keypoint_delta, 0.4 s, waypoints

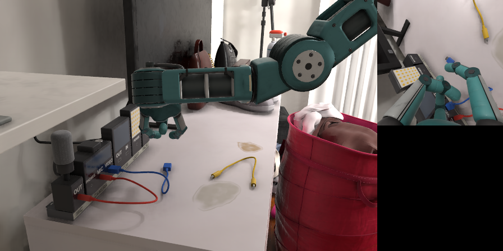R -56 287 785, 3 82 57, -4 57 -82, 29, tips 0 29 107, 17 10 152, -17 10 152. Base. Camera 405, 0 33 94, 100 0 0

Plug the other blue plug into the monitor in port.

R501579501500498504500503497t500501499i500500499m500500500
